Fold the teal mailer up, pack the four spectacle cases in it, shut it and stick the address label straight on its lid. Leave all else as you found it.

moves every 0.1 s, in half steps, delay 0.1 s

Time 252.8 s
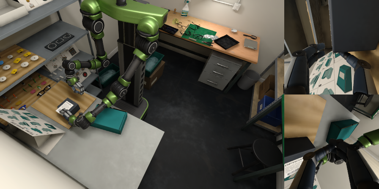C553 R395757446560562449577439516000t500500642i512501644m488501645e425750537 L366770406415500552491599485035t500527645i512474647m488475647e474726437

hold
L504498502
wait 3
Lt500495500i500505500m500505500
hold
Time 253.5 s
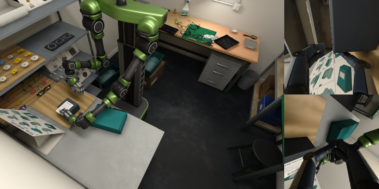C553 R395757446560562449577439516000t500500642i512501644m488501645e425750537 L367770406415500552491599485034t500527645i512475647m488475647e475726437

Li500505500m500505500
Lt500495500i500505500m500505500
Li500505500m500505500
Lt500495500i500505500m500505500
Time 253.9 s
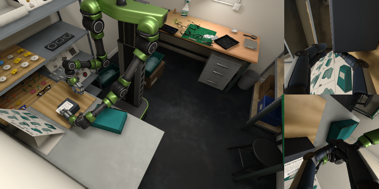C553 R395757446560562449577439516000t500500642i512501644m488501645e425750537 L367770406415500552491599485022t500520645i512481647m488481647e475726437

Lt500495500i500505500m500506500
Lt500495500i500505500m500505500
Lt500495500i500505500m500506500
Lt500495500i500505500m500506500
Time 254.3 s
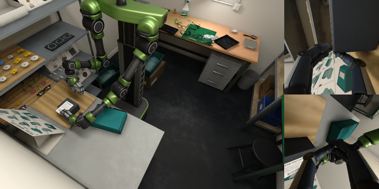C553 R395757446560562449577439516000t500500642i512501644m488501645e425750537 L367770406415500552491599485009t500514645i512487647m488488647e475726437

Lt500495500i500505500m500506500
Lt500495500i500505500m500506500
Lt500495500i500505500
Lt500499500i500501500m500502500
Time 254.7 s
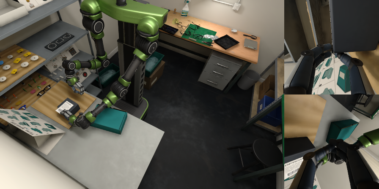C553 R395757446560562449577439516000t500500642i512501644m488501645e425750537 L367770406415500552491599485000t500509646i512492647m488494647e475726437

Lt500497498i500502498m500503498
hold
Lt500495498i500504499m500504498
Lt500496499
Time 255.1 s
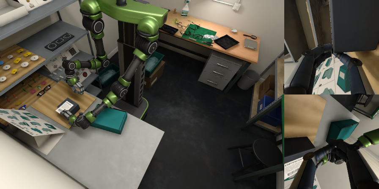C553 R395757446560562449577439516000t500500642i512501644m488501645e425750537 L366770406415500552491599485000t500508645i512493646m488495647e475726437

hold
Lm500504499
hold
L502492502
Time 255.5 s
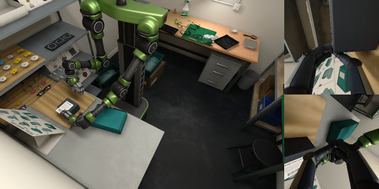C553 R395757446560562449577439516000t500500642i512501644m488501645e425750537 L367770406415500552491599485000t500508646i512493647m488495647e475726437

L502482502t500495498
L502470502
L504462502
L504458502
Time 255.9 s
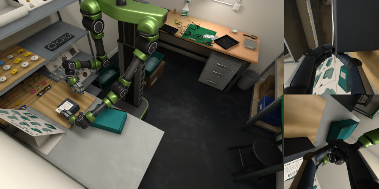C553 R395757446560562449577439516000t500500642i512501644m488501645e425750537 L367767406415501552492599485000t500508645i512494647m488495647e476728438

L506454502
L508448503
L512438501i500502499
L514430501
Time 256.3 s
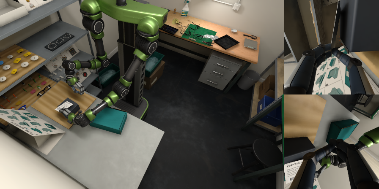C553 R395757446560562449577439516000t500500642i512501644m488501645e425750537 L367761406415501552492599485000t500508645i512493647m488495647e478730440

L516426501t500496499
L514440501i500503499
L510460501
hold
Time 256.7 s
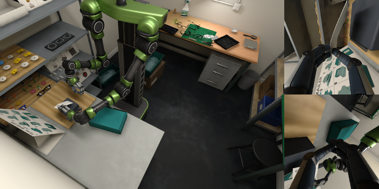C553 R395757446560562449577439516000t500500642i512501644m488501645e425750537 L369750406415501552492599485000t500508646i512493647m488495647e479731441

hold
hold
hold
L546496497498496502500
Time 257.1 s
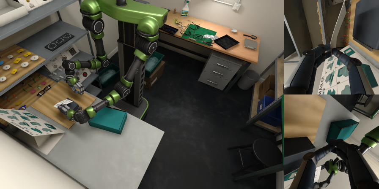C553 R395757446560562449577439516000t500500642i512501644m488501645e425750537 L369749406415500552491599485000t500508646i512493647m488495647e479731441

L591496492498492502500
L629498489496488502500
L641498490496486502500
L645498490496486502500t500496498
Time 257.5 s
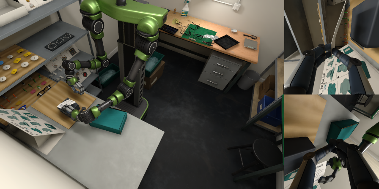C553 R395757446560562449577439517000t500500642i512501644m488501645e425750537 L385749404412501548492598483000t500508646i512493647m488495647e491739447

R506498498 L645498490498486502500i500504498
R525496484500502504500 L645498488498486504500t500495498
R550492467502504506500 L645498488498486504500
R573490455501506508500 L645498490496486504500
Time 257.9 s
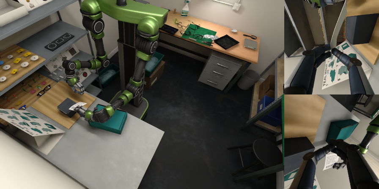C553 R397757445559562448578439516000t500500642i512501644m488501645e425750537 L405749402409501541493598481000t500508646i512493647m488495647e504745455

R584488448501506510500 L645498490496486502500
R586488446501506510500 L645500490496486502500
R584490446501506510500 L643500488496486502500
R582494448501506508500 L637504490494486504500
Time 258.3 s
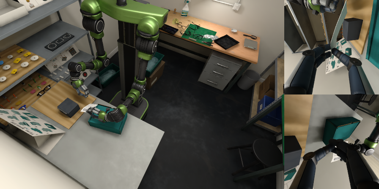C553 R409755436554566447582443513000t500500642i512501644m488501645e423750537 L427749399406501533493597478000t500508646i512493647m488495647e513749464

R578498449 L625508491492488503500
R573502453500504504500 L607518493486492505500
R567508455 L584526496479496507500
R563512456 L562532500477498506500
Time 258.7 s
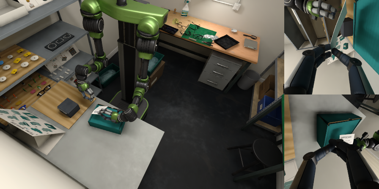C553 R421755428550568447584446510000t500500642i512501644m488501645e422750533 L446750397404501527493596473000t500508646i512493647m488495647e518750471

R561516456 L544534503477500506500t500496498i500503499
R559518458 L528534508480500505500
R557516460 L515532511482500505500
R542512473 L507522511
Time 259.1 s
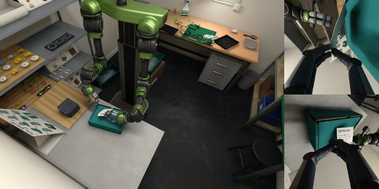C553 R430758421550568446584447510000t500500642i512501644m488501645e422750528 L453756397404501527490592462000t500508645i512493647m488495647e519750475

R525506486
L500504504496500500500
hold
hold
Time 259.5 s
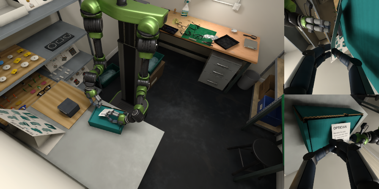C553 R434759418550568446584447510000t500500642i512501644m488501645e422750527 L454758398404501527489590458000t500508645i512493647m488495647e519750476

hold
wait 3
L498498502
hold
hold
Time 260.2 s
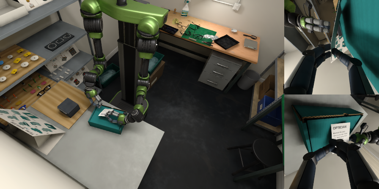C553 R434759418550568446584446510000t500500642i512501644m488501645e422750527 L453758398404501527489590457000t500508645i512493647m488495647e519750476

hold
R528502494 L500498502500498500500
R557506486 L500500502
R580512480 L500500502500496500500
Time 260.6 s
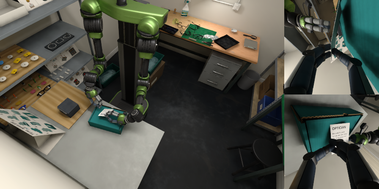C553 R437759417550568446584446510000t500500642i512501644m488501645e422750526 L453758398404501526489590457000t500508645i512493647m488495647e519750476

R584514480 L500500502500496500500
R565522483
R543528487
R521536491
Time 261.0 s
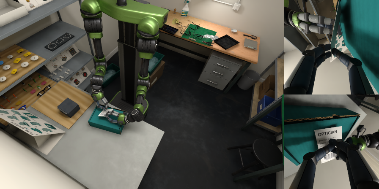C553 R449763413550568446584447510000t500500642i512501644m488501645e423750523 L453758398403501525490590457000t500508645i512493647m488495647e519750477

R506538496
R500530498
hold
Rt500517490i500485492
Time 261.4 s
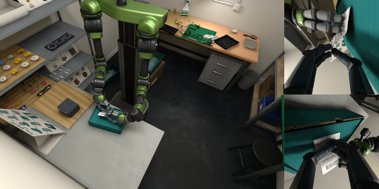C553 R449768412550568446584446510000t500500642i512502644m488501645e423750524 L453758398403501525490590457000t500508645i512493647m488495647e519750477

Rt500514491i500487493m500487493
Rt500511494i500490495m500490495
Rt500507497i500493497m500493497
Rt500503499i500496499m500496499
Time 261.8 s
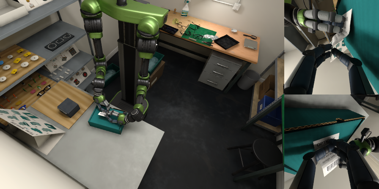C553 R449768412550568446584446510000t500499642i512502645m488502645e423750524 L453758398403501525490590457000t500508645i512494647m488495647e519750477

R502506502t500500501i500499500m500499500 L500498504
R502510502t500500501 L502498506
R502514502 L501498510
R500516502t500501499 L501498510
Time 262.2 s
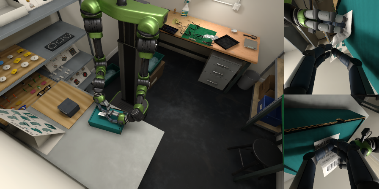C553 R449768412550568446584446510000t500497644i512504646m488503646e423750525 L453758399403501525490590457000t500508645i512494646m488494647e519750478

R500516502
Li500501499m500506497
Lt500494498
hold
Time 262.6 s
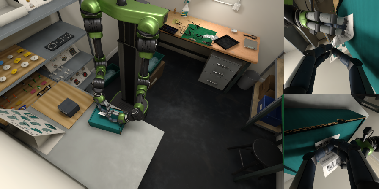C553 R449769412550567446584446510000t500497643i512505645m488503646e423750525 L453758400403501525490590457000t500509646i512495646m488494648e519750478

hold
Lt500497499m500503499
Lt500501500i500501500m500501500
Lt500502500i500498500m500499500
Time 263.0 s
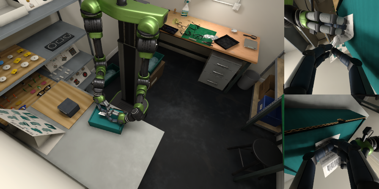C553 R449769412550567446583446510000t500497643i512505645m488503646e423750525 L453758399403501525490590457000t500510646i512495646m488493648e519750478

Lt500502499i500497500m500498499
Lt500503499i500495500m500496499
Lt500506499i500491500m500490499
Lt500509500i500490501m500490500
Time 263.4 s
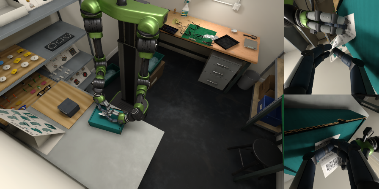C553 R449769412550567446583446510000t500497643i512505645m488503646e423750525 L453758399403501525490590457011t500516645i512488646m488486647e519750478

L502500502t500509500m500493500
Lt500507500
hold
L499498492
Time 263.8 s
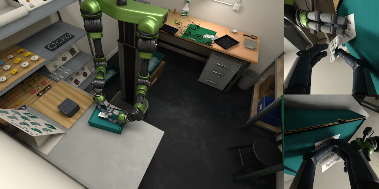C553 R449769412550567446583446510000t500497643i512505645m488503646e423750525 L453758399403501525490590457024t500523645i512483647m488482647e519750478

L498494478
L495490462t500499500
L493488453t500498500
L500482448t500496500
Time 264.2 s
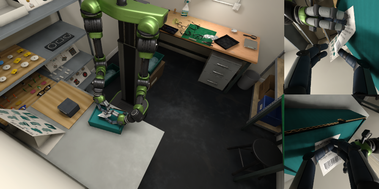C553 R449769412550567446583446510000t500497643i512505645m488503646e423750525 L452757394403501525490590457023t500523645i512483647m488482647e519750474

L510478449t500496500
L524470448t500499500i500497500m500498499
L540464449t500501500
L562456452t500508500i500491500m500491500
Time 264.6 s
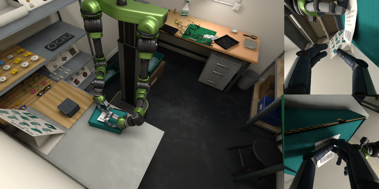C553 R449769412550567446583446510000t500497643i512505645m488503646e423750525 L455753386403501525490590457023t500521645i512481647m488481646e518749465

L587448456t500516500i500484500m500484500
L607444463500498498500t500507500i500493500m500493500
L617446468498496494500t500510500i500489500m500489500
L616450472497494488500t500504500i500495500m500495500
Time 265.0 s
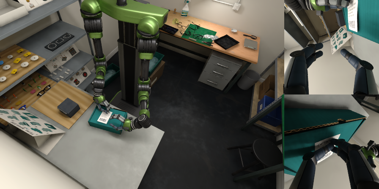C553 R449769412550567446583446510000t500497643i512505645m488503646e423750525 L472744379403503523492590457049t500534645i512468647m488467647e521747458

L612456476495490480500t500512500i500487500m500487500
Rm500498499 L589466482495490480500t500518500i500482500m500482500
L557478488t500524500i500476500m500476500
Lt500526500i500478500m500475500
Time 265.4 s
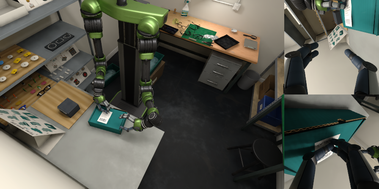C553 R449769412550567446584446510000t500497643i512505645m488503646e423750525 L485740376402512518503589455092t500555646i512446648m488446647e525746454

Lt500522500i500476499m500476499
L502498500498500498500t500513500
L500498502t500508499
hold
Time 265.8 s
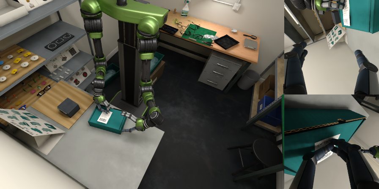C553 R449769412550567446584446510000t500497643i512505645m488503646e423750525 L486739375403513518504589454126t500573646i512427646m488427646e525746453

hold
R498496496508498499500
R497482488519498493500
R492480477529496486500
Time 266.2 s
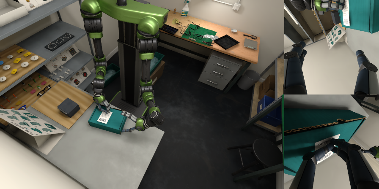C553 R449768411552569450582444508000t500497643i512504646m488503646e423750522 L486739375403514518504589454126t500575645i512426646m488426646e525746453

R488482469535496480500
R486490467542494477500t500502499i500497499m500497498
R484496467542494477500t500503499i500496499
R488512475531496482500t500504498i500496498m500496498
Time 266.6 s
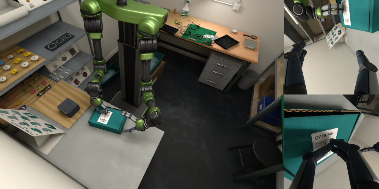C553 R447767406562571466575434497000t500497643i512503646m488503645e423747507 L486739375403514518504589454126t500575645i512426646m488426646e525746453

R491528487t500505498i500495498
R496528498t500506498m500495498
R498516502t500506497i500494497m500494497
R500494502t500504498i500494497m500494497
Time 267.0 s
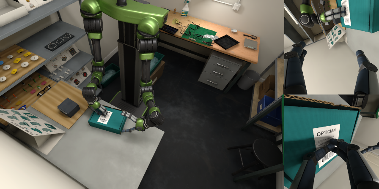C553 R446770405564571470573432494000t500499643i512504646m488503646e422745503 L486739375403514518504589454126t500575645i512426646m488426646e525746453

R500478498t500499501i500497499m500497499
R494474477m500498499
R487480457t500501500i500497499m500497499
R487504459t500503498i500496498m500496498
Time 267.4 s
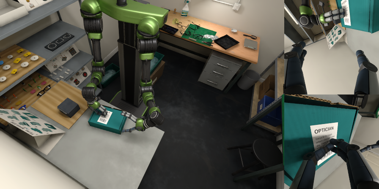C553 R446767401564571471573432494000t500497644i512504646m488503646e422744499 L486739375403513518504589454126t500575645i512426646m488426646e525746453

R492526473t500504498i500495498m500495498
R495528490t500505498i500494498
R498516500t500506497i500494497m500494497
R498494502t500503499m500494498
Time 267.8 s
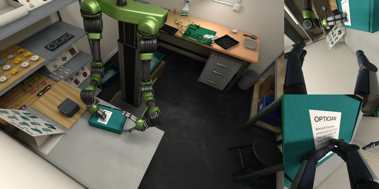C553 R445769399564571470573432494000t500499643i512504646m488503646e422743497 L486739376403513518504589454126t500575645i512426646m488426646e525746453

R498478498t500499501i500496499m500497499
R494474477
R487480457t500501500i500496499
R487504459
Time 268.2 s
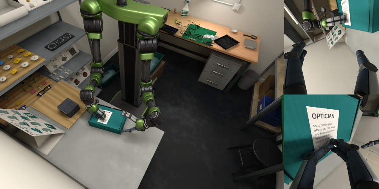C553 R444767395564571471573432494000t500497644i512503646m488503646e422742493 L486739375403513518504589454126t500575645i512426646m488426646e525746453

R492526473
R497528490t500503499m500496499
R498516500i500496498m500496498
R500498502t500504498i500493497m500493497
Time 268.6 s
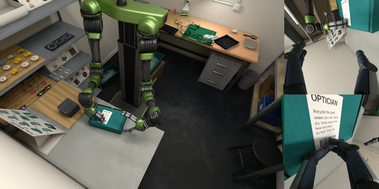C553 R443769392564571470573432494000t500500643i512504647m488504647e421741491 L486739376403514518504589454126t500575645i512426646m488426646e525746453

R504486500t500501500i500495498m500496498
R524484496t500500501
R545486491t500499501i500497499m500498499
R545502493i500498499
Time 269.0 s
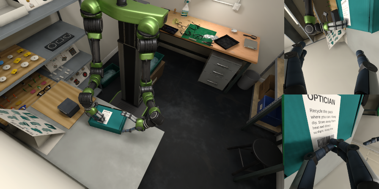C553 R447768391564571470573432494000t500498645i512504647m488504646e422740490 L486740375403514518504589454126t500575645i512426646m488426646e525746453

R528518498t500499500
R512522501t500500499
Rt500501500i500497499
Rt500503499i500494498m500495498 L498500502
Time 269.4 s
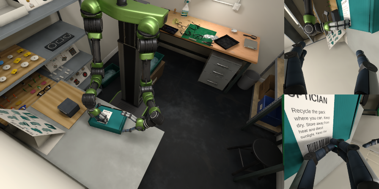C553 R449769390564571470573432494000t500500643i512505647m488505647e423740489 L486739376403514518504589454126t500575645i512426646m488426646e525746453

Rt500504499i500492497m500492497
Rt500501500i500494498m500494498
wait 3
R502506504
R502496504
R503486508
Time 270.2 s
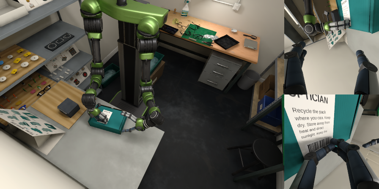C553 R449769390564571470573432494000t500500643i512505647m488504647e423740489 L486740375403514518504589454126t500575645i512426646m488426646e525746453

R508484529
R511488549t500497501i500499499m500499499
R511504549
R506520532t500499500i500499499
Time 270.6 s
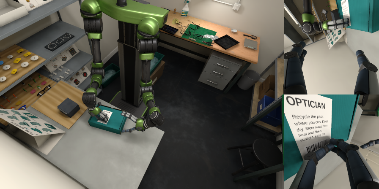C553 R451768395564571470573432494000t500497644i512504647m488504647e424742493 L486740375403513518504589454126t500575645i512426646m488426646e525746453

R503522514t500502499i500496498m500497498
R500512504t500504498i500495498m500495498
R500498504t500504498i500493497m500493497
R501486508t500503499
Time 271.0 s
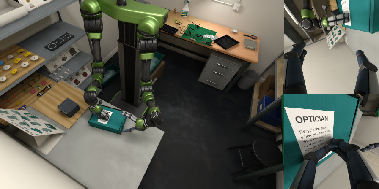C553 R451769397564571470573432494000t500500643i512505647m488504646e424743495 L486739375403513518504589454126t500575645i512426646m488426646e525746453

R508484529t500501500i500494498m500495498
R513488549t500500501i500497499m500497499
R513506549
R508520533t500501500i500498499m500498499
